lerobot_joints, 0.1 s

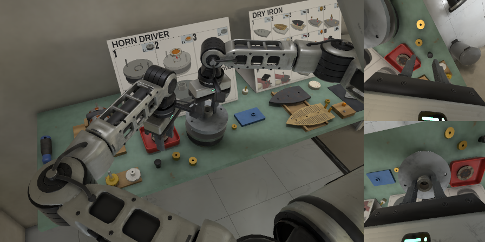R joints 88 4 -90 64 -92 89 -120, 510 15 108, 0 0 -100, 0 100 0, 34. L joints 84 42 -85 98 86 -92 94, 460 177 110, 0 0 -100, -62 79 0, 43. Torso joints 380. Base. Camera 37 322 677, 61 -28 -74, -43 -90 -1
{"right_j1.pos": 87.6, "right_j2.pos": 4.3, "right_j3.pos": -89.6, "right_j4.pos": 64.4, "right_j5.pos": -92.4, "right_j6.pos": 89.1, "right_j7.pos": -119.7, "right_grip.pos": 31, "left_j1.pos": 83.9, "left_j2.pos": 41.8, "left_j3.pos": -84.6, "left_j4.pos": 98.4, "left_j5.pos": 85.7, "left_j6.pos": -92.0, "left_j7.pos": 94.5, "left_grip.pos": 39, "t1.pos": 380.3, "forward.pos": 0.0, "left.pos": 0.0, "turn_left.pos": 0.0}

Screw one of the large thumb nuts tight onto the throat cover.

{"right_j1.pos": 87.2, "right_j2.pos": 4.1, "right_j3.pos": -89.8, "right_j4.pos": 64.0, "right_j5.pos": -92.6, "right_j6.pos": 88.8, "right_j7.pos": -120.2, "right_grip.pos": 22, "left_j1.pos": 83.9, "left_j2.pos": 41.8, "left_j3.pos": -84.6, "left_j4.pos": 98.4, "left_j5.pos": 85.7, "left_j6.pos": -92.0, "left_j7.pos": 94.5, "left_grip.pos": 39, "t1.pos": 380.4, "forward.pos": -0.1, "left.pos": 0.0, "turn_left.pos": 0.0}
